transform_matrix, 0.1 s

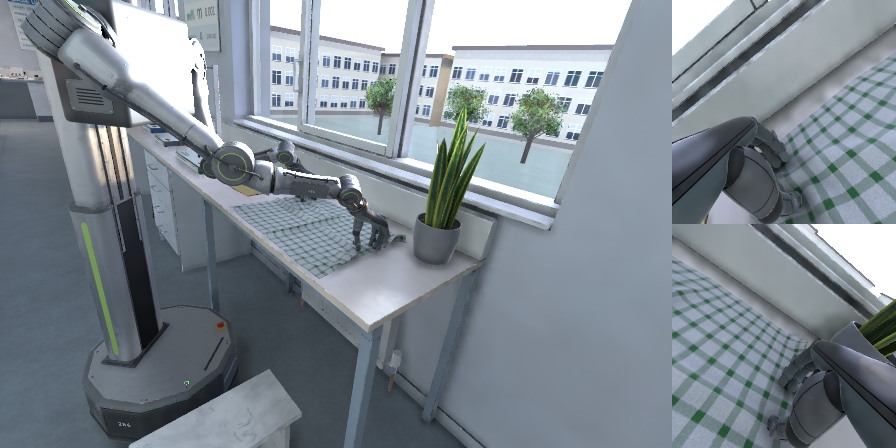R 802 -8 869, 1 1 -100, 77 64 1, 44, tips 18 25 148, 25 86 149, 5 87 149, -15 88 145, -33 90 130. L 536 399 869, 1 1 -100, -71 -71 -1, 47, tips 18 -23 148, 25 -87 149, 5 -88 149, -15 -89 145, -33 -90 130. Camera 738 -1000 1380, -4 91 -41, 99 8 9
right matrix: -0.643 0.766 0.008 0.802 0.766 0.643 0.008 -0.008 0.001 0.011 -1.000 0.869; gripper: 0.044; thumb: 0.018 0.025 0.148; index: 0.025 0.086 0.149; middle: 0.005 0.087 0.149; ring: -0.015 0.088 0.145; little: -0.033 0.090 0.130
left matrix: 0.705 -0.709 0.009 0.536 -0.709 -0.705 0.008 0.399 0.000 -0.012 -1.000 0.869; gripper: 0.047; thumb: 0.018 -0.023 0.148; index: 0.025 -0.087 0.149; middle: 0.005 -0.088 0.149; ring: -0.015 -0.089 0.145; little: -0.033 -0.090 0.130

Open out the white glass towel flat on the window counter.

right index: 0.025 0.087 0.149
left matrix: 0.705 -0.709 0.009 0.536 -0.709 -0.705 0.008 0.398 0.001 -0.012 -1.000 0.866; little: -0.033 -0.091 0.130
